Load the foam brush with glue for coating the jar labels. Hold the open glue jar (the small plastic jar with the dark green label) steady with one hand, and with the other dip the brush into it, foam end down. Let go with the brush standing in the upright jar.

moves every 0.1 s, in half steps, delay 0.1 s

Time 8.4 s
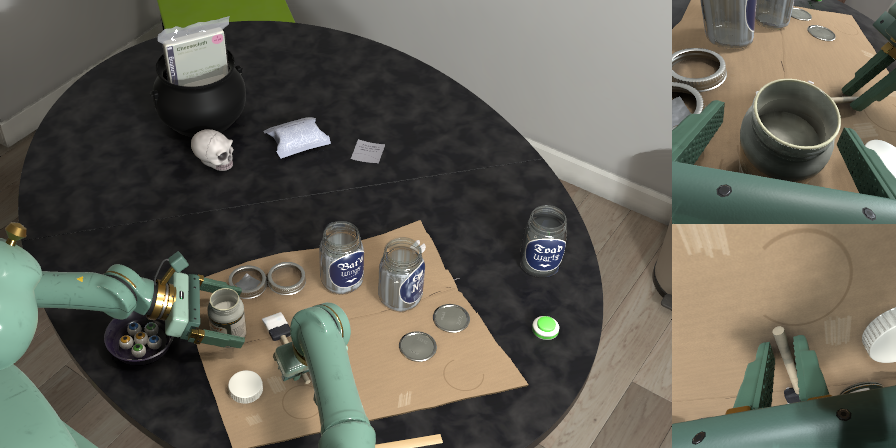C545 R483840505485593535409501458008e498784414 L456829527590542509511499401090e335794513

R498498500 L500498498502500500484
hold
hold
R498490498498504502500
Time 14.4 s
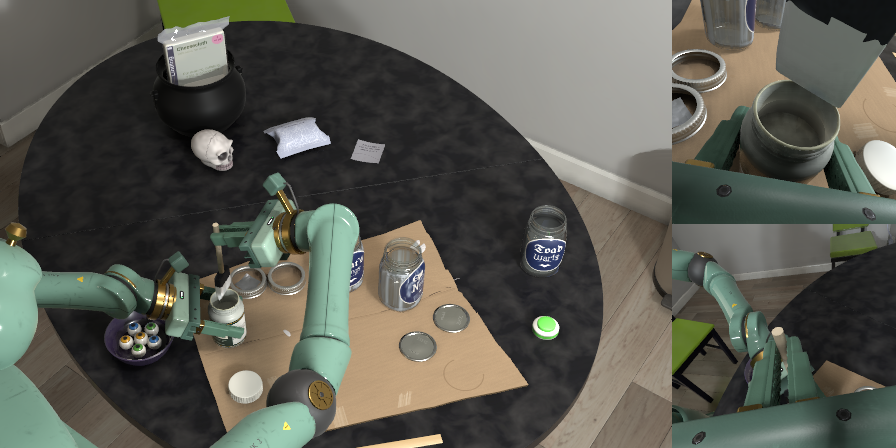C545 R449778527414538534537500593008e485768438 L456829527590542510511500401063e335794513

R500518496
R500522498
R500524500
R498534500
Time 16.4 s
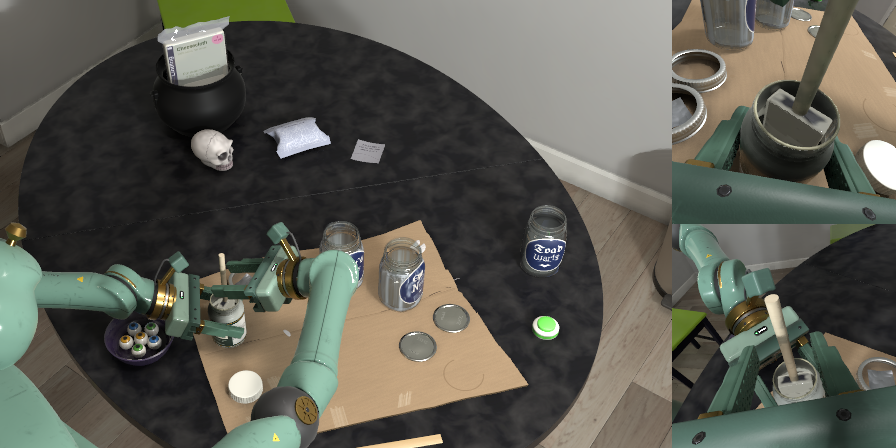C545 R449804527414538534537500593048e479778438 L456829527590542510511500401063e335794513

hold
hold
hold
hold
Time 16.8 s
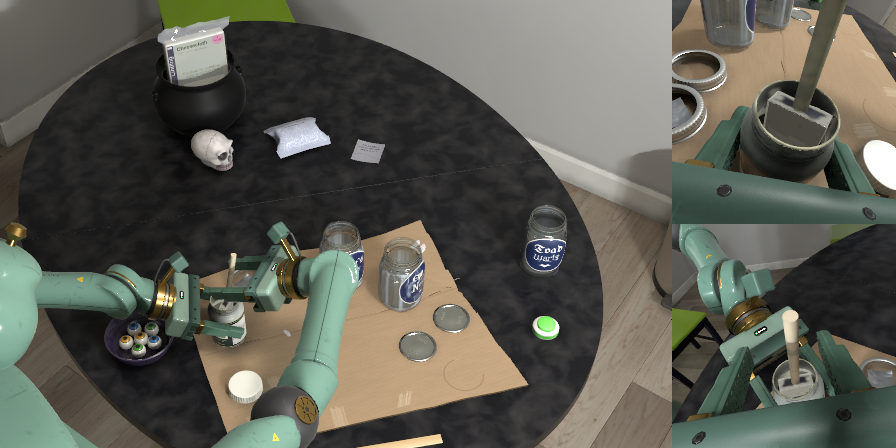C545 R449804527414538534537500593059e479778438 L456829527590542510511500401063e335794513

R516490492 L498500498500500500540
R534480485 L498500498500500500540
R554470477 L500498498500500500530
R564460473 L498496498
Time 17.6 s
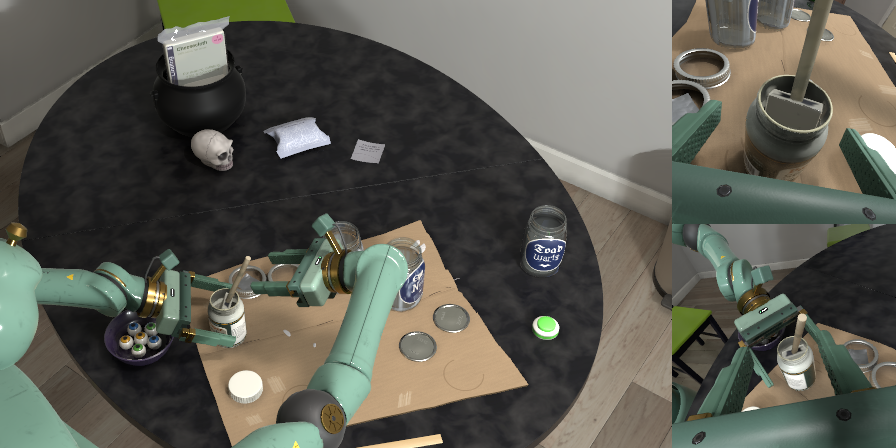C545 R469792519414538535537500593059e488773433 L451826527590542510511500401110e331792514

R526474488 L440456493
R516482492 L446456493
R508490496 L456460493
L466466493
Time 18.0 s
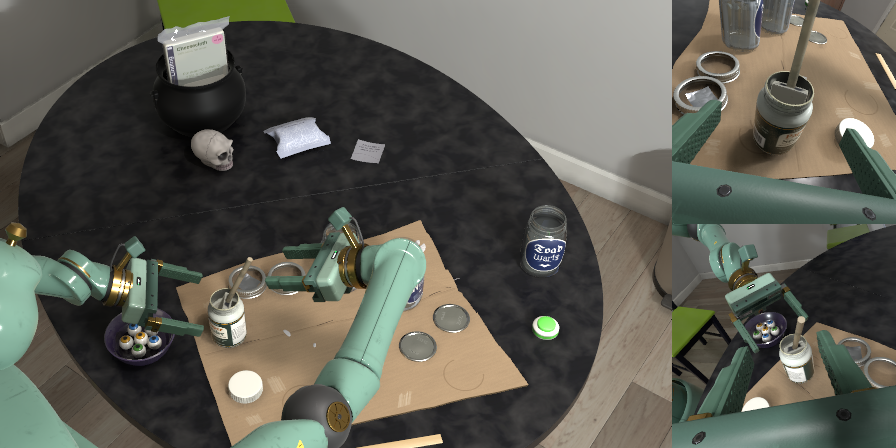C545 R474787517414538534537500593059e490770433 L438817526590543510511500401110e318783515

L476474496
L484482498
R500500498
hold
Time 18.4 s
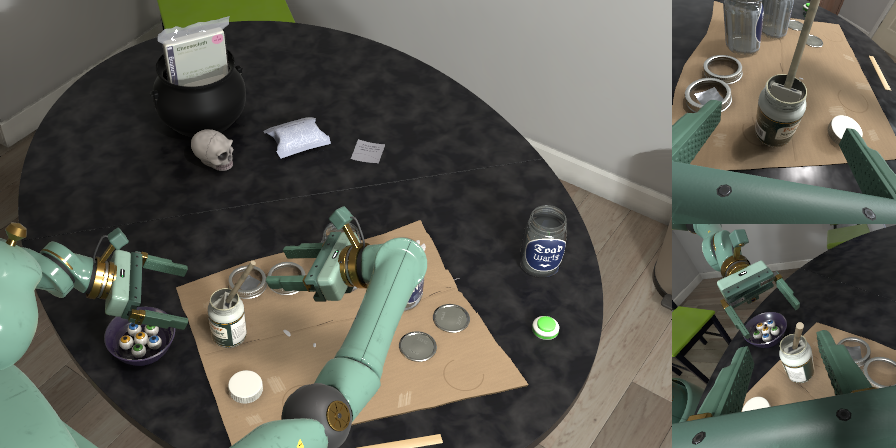C545 R474787517414538534537500593059e490770433 L433812525590543510511500401110e312778515

L500498500
hold
hold
hold
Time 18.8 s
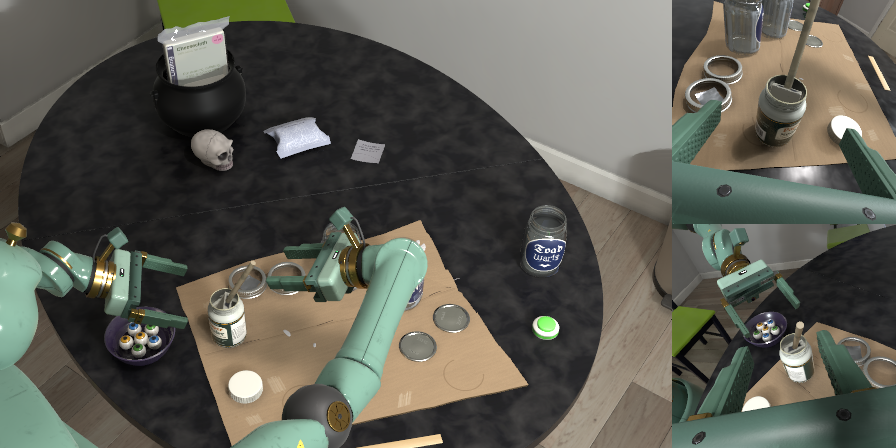C545 R474787517414538534537500593059e490770433 L433812525590543509510500401110e312778515

hold
hold
hold
hold
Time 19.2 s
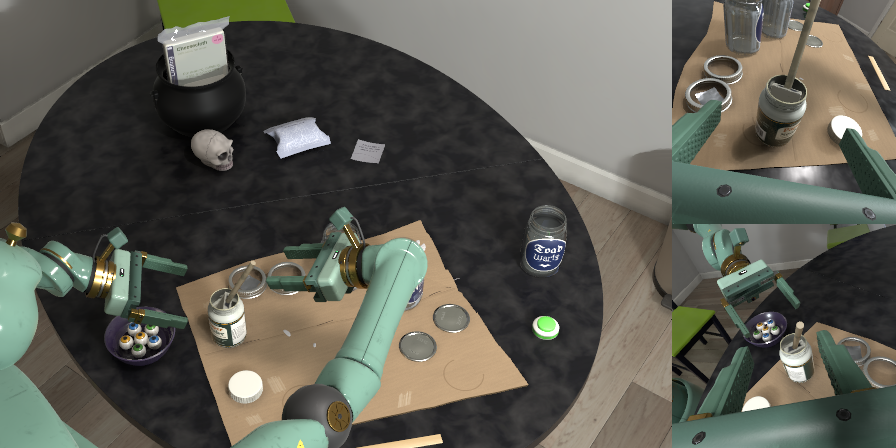C545 R474787517414538534537500593059e490770433 L433812525590543509510500401110e312778515

hold
hold
hold
hold
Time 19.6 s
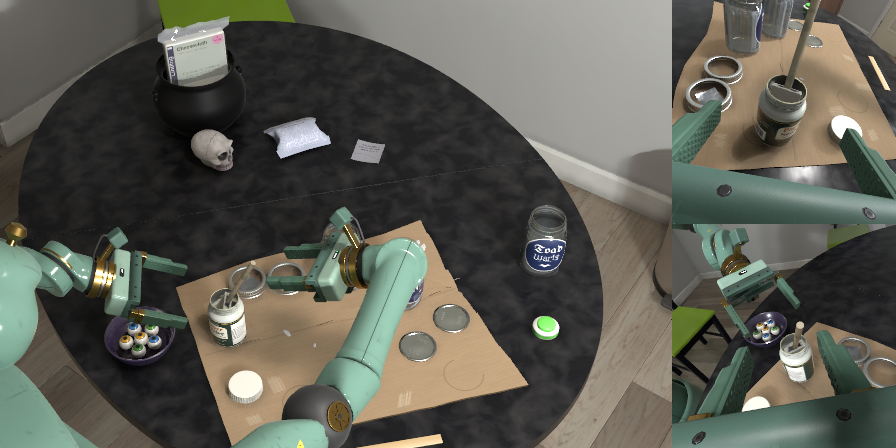C545 R474787517414538534537500593059e490770433 L433812525590543509510500401110e312778515

hold
hold
hold
hold
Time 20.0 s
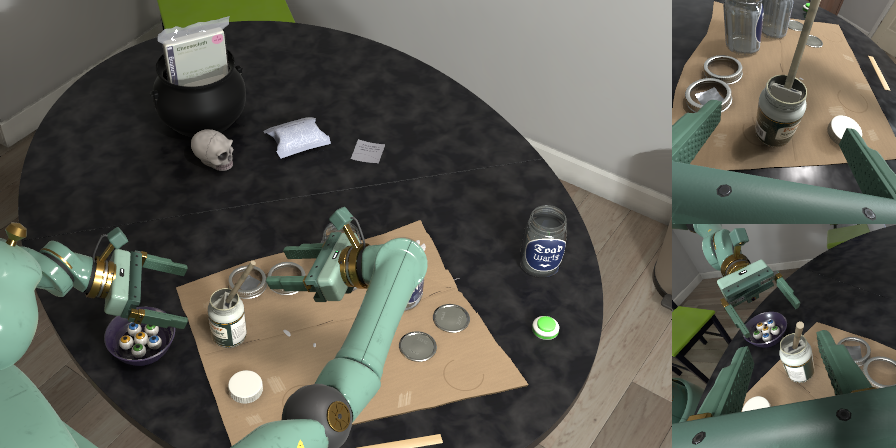C545 R474787517414538534537500593059e490770433 L433812525590543509510500401110e312778515

done
